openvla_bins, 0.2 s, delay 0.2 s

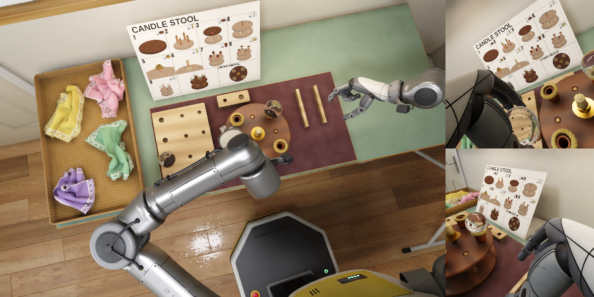R 364 -128 924, -46 49 74, -61 -78 14, 35, tips 13 16 134, 17 86 136, 7 47 80, -11 43 71. L 38 -4 855, -1 18 98, 49 86 -15, 51, tips 13 -15 134, 26 -82 135, 7 -83 135, -11 -47 60. Base. Camera 1087, 0 -18 -98

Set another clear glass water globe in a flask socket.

128 128 128 128 128 128 86 128 128 128 128 128 128 128 128 128 128 128 128 154 124 129 128 131 139 88 128 128 128 128 128 128 128 128 128 128 128 128 128 128 128
